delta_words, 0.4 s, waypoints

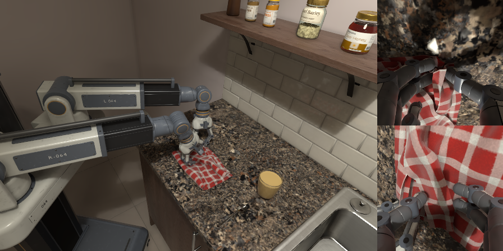R 45 715 707, 28 93 25, -69 38 -62, 34, tips 0 -26 145, 12 25 147, -12 25 147. L 76 726 792, 3 97 -22, 94 5 35, 12, tips 0 14 144, 12 -14 145, -12 -16 146. Camera 744, 1 61 79, 100 -2 0

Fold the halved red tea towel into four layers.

R left 4 down 3 near 3 open 1t500500500i500500500m500500500 L down 3 tipaway 0 close 7t500493498i500506499m500508498
